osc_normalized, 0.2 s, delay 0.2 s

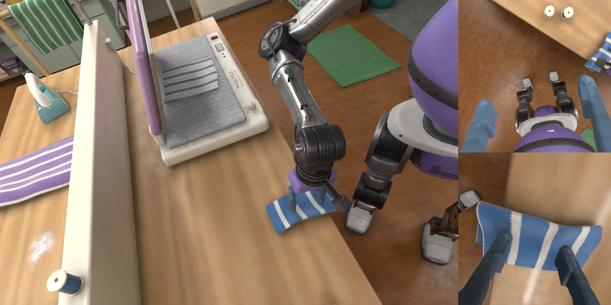R 413 -332 41, 8 -8 -99, 70 -71 11, 56. L 512 -53 391, 0 0 -100, 0 -100 0, 100. Camera 700 -249 657, -45 -42 -79, -46 87 -20

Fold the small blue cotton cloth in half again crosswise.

[-0.103, 0.104, 0.020, -0.172, -0.163, 0.002, -0.12, 0.000, 0.000, 0.000, 0.000, 0.000, 0.000, -1.00]
